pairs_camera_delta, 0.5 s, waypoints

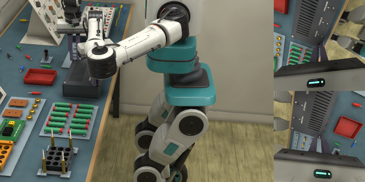R -262 -144 1927, -3 85 53, -99 2 -10, 16. L -157 -35 1757, -4 85 53, 91 -19 37, 8. Base. Camera 984, 4 -85 -53

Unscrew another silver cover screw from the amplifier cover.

R: position x=-1 y=-1 z=-1 rotation rx=+1.3 ry=-41.6 rz=-26.1 grip=-16 | L: position x=+0 y=+1 z=+0 rotation rx=+1.8 ry=-42.1 rz=-26.2 grip=-7 | base forward=+0 left=+0 turn_left=+0.0
